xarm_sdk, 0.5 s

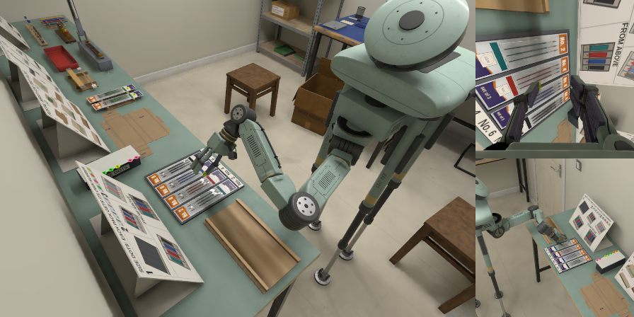R 682 -270 108, 63 -10 -77, 76 -9 64, 56. Base. Camera 1041 337 851, -47 -54 -70, -79 61 6
arm.set_servo_cartesian([682.2, -270.0, 108.1, 140.2, 0.9, 82.5])
arm.set_gripper_position(396)
base.move(0.0, 0.0, 0.0)

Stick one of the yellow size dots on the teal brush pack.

arm.set_servo_cartesian([633.2, -216.8, 77.6, 145.0, 0.0, 98.7])
arm.set_gripper_position(392)
base.move(0.0, -0.1, 0.0)
